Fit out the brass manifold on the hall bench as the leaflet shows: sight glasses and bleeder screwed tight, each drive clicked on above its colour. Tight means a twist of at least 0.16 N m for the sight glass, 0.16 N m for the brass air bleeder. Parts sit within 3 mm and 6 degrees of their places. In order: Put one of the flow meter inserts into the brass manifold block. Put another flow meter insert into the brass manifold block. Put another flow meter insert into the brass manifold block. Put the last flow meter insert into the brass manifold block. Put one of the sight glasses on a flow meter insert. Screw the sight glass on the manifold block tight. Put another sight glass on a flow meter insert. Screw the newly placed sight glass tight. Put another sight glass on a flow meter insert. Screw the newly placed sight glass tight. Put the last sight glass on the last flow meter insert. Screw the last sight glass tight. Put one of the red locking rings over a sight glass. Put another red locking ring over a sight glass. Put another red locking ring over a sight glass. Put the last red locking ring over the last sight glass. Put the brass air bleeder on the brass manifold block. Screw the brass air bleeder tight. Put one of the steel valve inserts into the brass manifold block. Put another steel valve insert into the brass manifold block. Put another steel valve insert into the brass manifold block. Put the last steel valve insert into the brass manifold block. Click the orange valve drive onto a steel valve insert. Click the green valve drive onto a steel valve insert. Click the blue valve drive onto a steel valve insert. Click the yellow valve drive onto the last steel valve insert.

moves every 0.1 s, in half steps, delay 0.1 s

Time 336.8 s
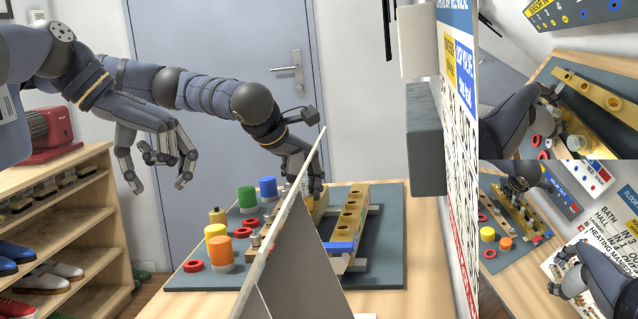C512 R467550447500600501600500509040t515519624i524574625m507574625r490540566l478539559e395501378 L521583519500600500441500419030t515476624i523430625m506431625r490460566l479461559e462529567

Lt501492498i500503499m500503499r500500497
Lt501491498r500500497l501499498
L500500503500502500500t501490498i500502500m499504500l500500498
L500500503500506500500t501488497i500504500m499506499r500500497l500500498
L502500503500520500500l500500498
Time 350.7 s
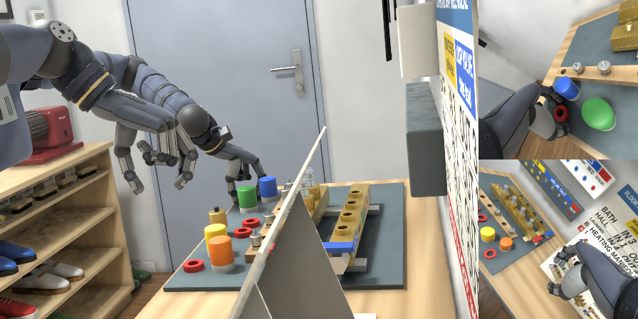C512 R467550447500600501600500509040t515519624i524574625m507574625r490540566l478539559e395501378 L492598587500600500417500445045t515484624i524423625m506423625r490460566l478461559e427522636

Lm500499500
Lt500495500i500504500m500504500
Lt500488500i500512500m500512500
Lt500488500
L498502501t501497500i500502500m500501500
L500498503t501492498i499502499m500502499r500499499l501499499
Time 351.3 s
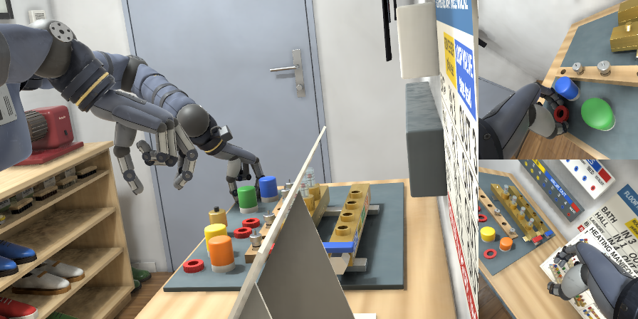C512 R467550447500600501600500509040t515519624i524574625m507574625r490540566l478539559e395501378 L492597587500600500417499445030t514478625i524432626m506433625r490460566l478461559e427522636

L500482503t501487497i499504499m500505498r500500497l501499497
L500462500t501484496i499508498m500508497r500500497
L500444497500502497500t501486497r500500497l501500497
L503432490502506499500t501489498i499506499m500507498r500500497
L518432471500518500500t501491498i499504499m500505499r500500497l500500498
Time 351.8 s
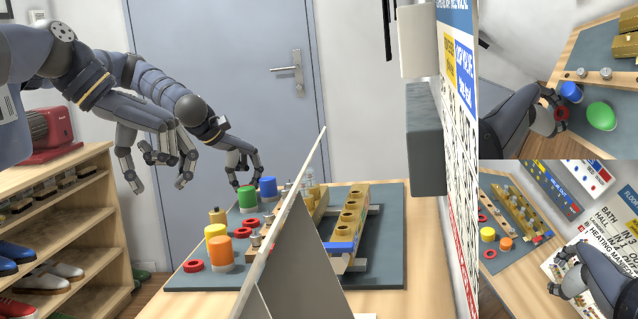C512 R467550447500600501600500509040t515519624i524574625m507574625r490540566l478539559e395501378 L492590587500600500416500445027t515474624i524433625m506432625r490460562l479460556e426519638

L537438447498530501500r500500497l500500498
L548446431500536500500r500499497l500500498e542484473
L551454421500538500500l500499498e551484464
L551460419500538500500
L554464419500538500500r500499498l500499499
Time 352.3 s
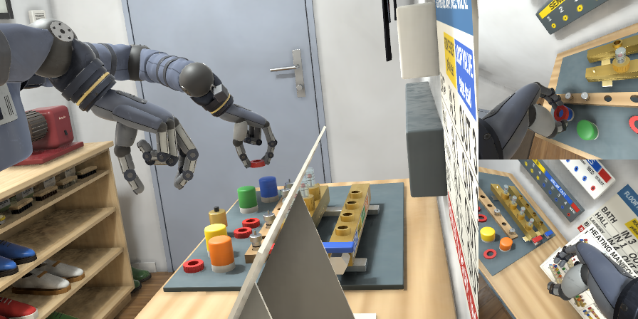C512 R467550447500600501600500509040t515519624i524574625m507574625r490540566l478539559e395500378 L501574572500600500405500470027t515475624i523433625m506432625r490459558l479460553e434515633

L554468419500538500500
L556472418499536498500t501489498i500505499m500506498r500499499l500499499
L556476415499536498500t501488497m500507498r500499499
L554480416499538498500t501486497i499506499e545490443
L549492423499534498500r499499499
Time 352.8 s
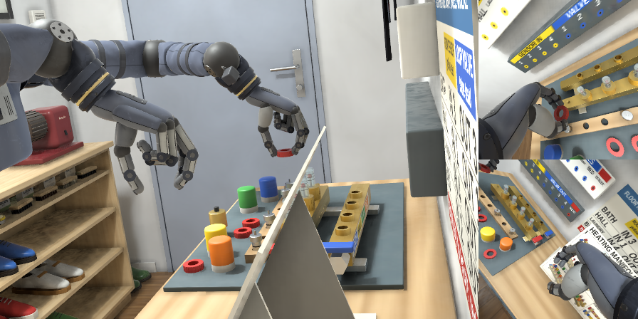C512 R467550447500600501600500509040t515519624i524574625m507574625r490540566l478539559e395500378 L516566549500600501400500505027t515475624i524433625m507432625r490458556l478458551e448514619

L540508437499528498500m499508497
L525522463499518498500
L509528488500508500500
L500520503500504500500t501489498m500506498
Lt500491498i500504499m500505498
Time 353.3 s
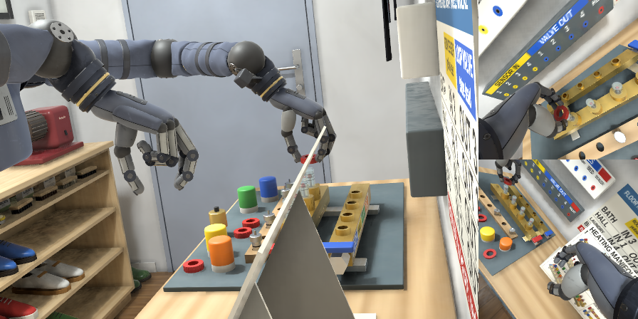C512 R467550447500600501600500509040t515519624i524574625m507574625r490540566l478539559e395501378 L526568535500600501404500528026t515474624i524433625m506432625r490457556l478458551e455515608

L498500501
hold
hold
hold
hold
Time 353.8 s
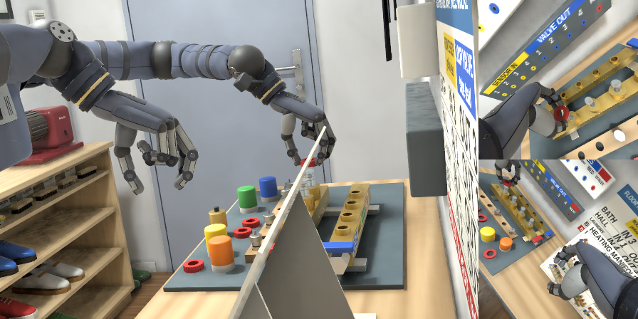C512 R467550447500600501600500509040t515519624i524574625m507574625r490540566l478539559e395501378 L525569535500600500404500528027t515475624i524433625m506432625r490457556l478458551e455515608

L497502500496500498500
L496506498493500498500
L496514498
L497524500
L498534501
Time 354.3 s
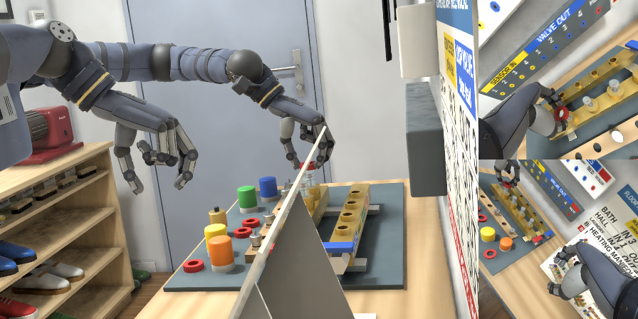C512 R467550447500600501600500509040t515519624i524574625m507574625r490540566l478539559e395501378 L525571535501600497404502528027t515475624i524433625m506432625r490457556l478458551e454517609

L498538501
L498532501
L500522500
L500512500
hold
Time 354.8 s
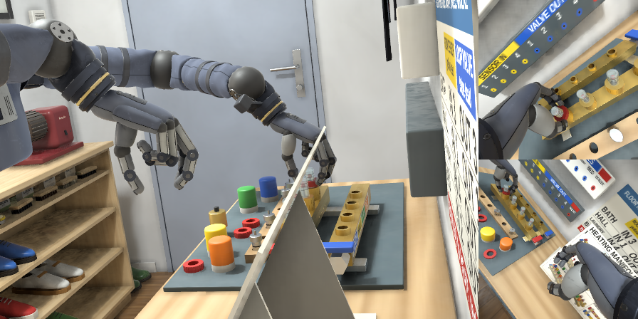C512 R467550447500600501600500509040t515519624i524574625m507574625r490540566l478539559e395501378 L525579535501600497404502528027t515475624i524433625m506432625r490457556l478458551e453521608

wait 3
L500500500500498500500t501495499i499502499m500503499
Lt500499500i500501500m500501500
L499498498500498500500t500501500i500498500m500498500
L500494500t500502500i500497500m500497500e501490502
L500480500t500504500i500496500m500496500
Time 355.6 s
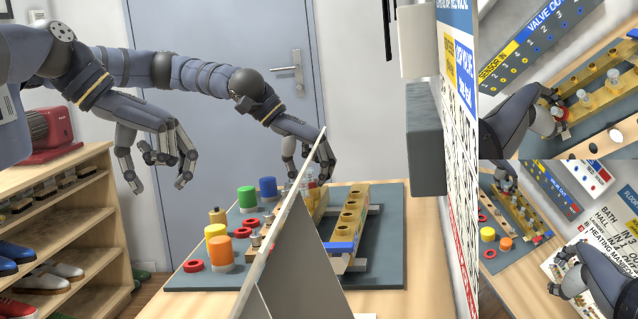C512 R467550447500600501600500509040t515519624i524574625m507574625r490540566l478539559e395501378 L525579535501600497404502527029t515476625i524432625m506431625r490457556l478458551e453521608

L497468500500502500500t500507500i500492500m500493500r500501502l500501501
L490458497500512500500r501503503l500500503
L482454496500522500500r500502506l500501503
L468466494502528499500r500501504l501502506
L454482492502532499500
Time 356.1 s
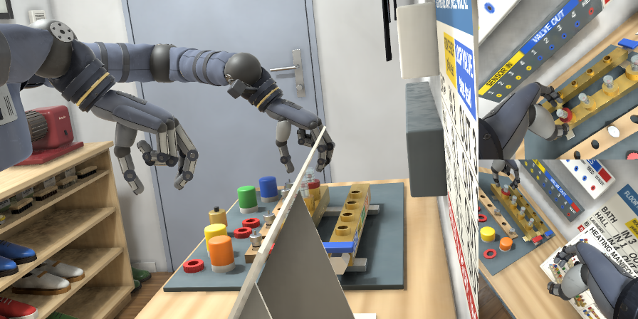C512 R467550447500600501600500509040t515519624i524574625m507574625r490540566l478539559e395501378 L523571534501600497406502535044t514483625i524423625m506423625r490460559l478459554e453516611

L447496490501534502500r500500502
L446504488501536502500r500500502l500500502
L448512487500536500500r500500502e486496521
L449518489500534500500r500500502
L450522487501534502500r500500502
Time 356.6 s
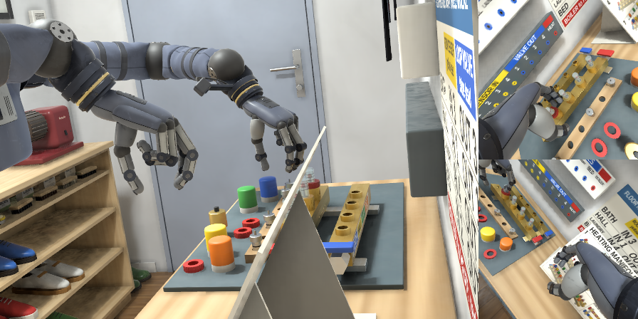C512 R467550447500600501600500509040t515519624i524574625m507574625r490540566l478539559e395501378 L509570532501600498423502564045t514484625i524423625m506423625r490460564l478461559e449515617

L452528489501534502500r500500502l501500500
L456528488500534500500
L457530490500536500500
L461536492501536502500
L467542493501534502500
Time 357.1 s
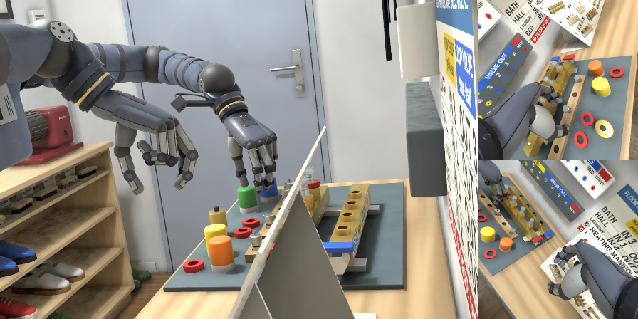C512 R467550447500600501600500509040t515519624i524574625m507574625r490540566l478539559e395501378 L495578528501600499451501587045t514484625i524423625m506423625r490460566l479461559e446519620

L475546494500532500500
L484548495500530500500
L490540497500522500500
L496528501500512500500
L498514501
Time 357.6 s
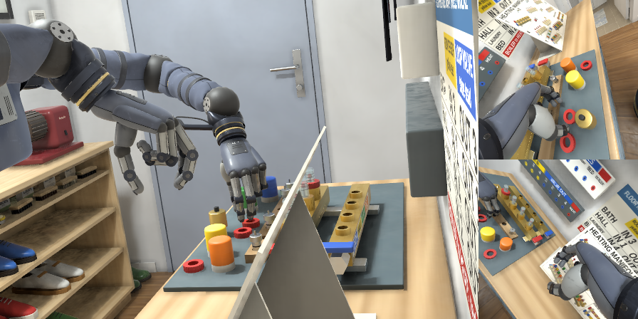C512 R467550447500600501600500509040t515519624i524574625m507574625r490540566l478539559e395501378 L490589527500600500474500597045t514484625i524423625m506423625r490460566l479461559e447523618

L500504500
hold
hold
hold
L500512500
L497526500e504502495
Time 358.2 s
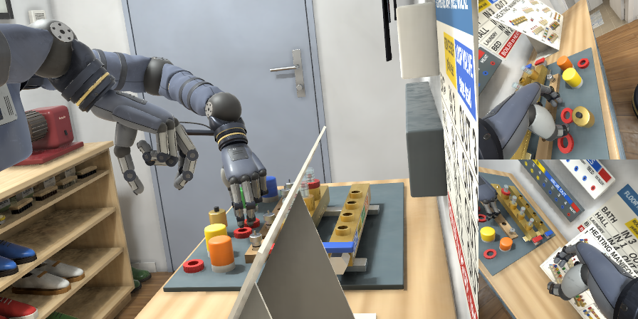C512 R467550447500600501600500509040t515519624i524574625m507574625r490540566l478539559e395501378 L490591527500600500476501597045t514484625i524423625m506423625r490460566l479461559e446525617

L497530500e504506492
L500526500
L500518500
L500508500
hold
